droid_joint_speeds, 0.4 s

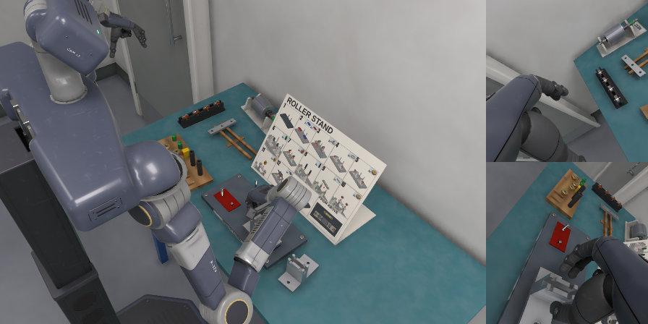R joints 70 34 -79 101 69 -89 -63, 387 -161 137, 0 1 -100, 10 99 1, 40, tips 15 19 124, 24 74 126, 6 74 125, -10 40 65, -21 40 59. L joints 102 74 -57 96 84 -88 -13, 362 519 367, 0 0 -100, -100 0 0, 96, tips 15 11 123, 23 -104 125, 6 -106 125, -10 -40 66, -22 -39 60. Torso joints 735. Base. Camera -109 -733 1130, 42 56 -71, 79 -61 0

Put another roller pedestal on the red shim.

[1.04, -0.41, -0.43, 0.41, -0.40, -0.09, 0.15, 0.58, 0.000, 0.000, 0.000, 0.000, 0.000, 0.000, 0.000, 0.000, 0.000, 0.000, 0.000, 0.000, 0.000, 0.000, 0.000, -0.01, 0.00, 0.00, -0.01, 0.00, 0.00, 0.00, 0.00, 0.000, 0.000, 0.000, 0.000, 0.000, 0.000, 0.000, 0.000, 0.000, 0.000, 0.000, 0.000, 0.000, 0.000, 0.000, 0.000, 0.000, 0.000, 0.000]
